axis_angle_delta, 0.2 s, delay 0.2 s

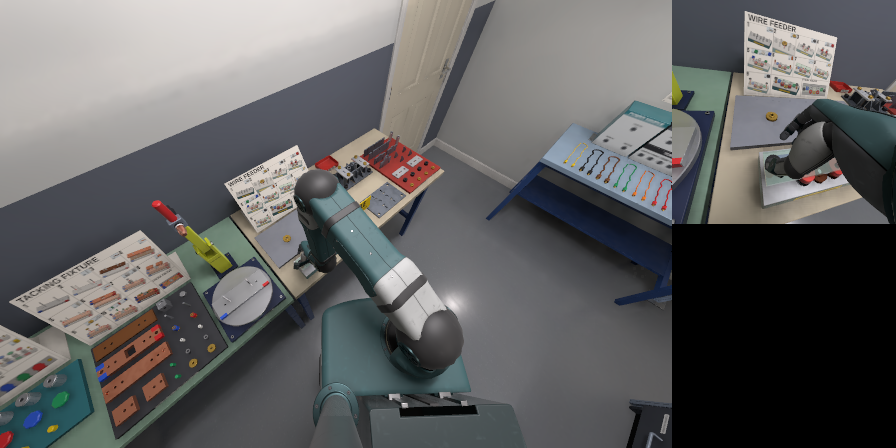R 416 317 147, -6 44 -90, 99 13 0, 23, tips 15 21 125, 15 73 126, 6 44 74. Base. Head -2 57. Camera 9 171 1043, 54 -1 -84, -3 -100 0

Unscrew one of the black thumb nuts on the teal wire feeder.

position: 0.0 -0.1 -3.3; rotation: 0.47 0.58 0.67 0.1; gripper: 2.3; thumb: 0.0 0.0 0.0; index: 0.0 0.0 0.0; middle: 0.0 0.0 0.0
base: 0.0 0.0 0.0
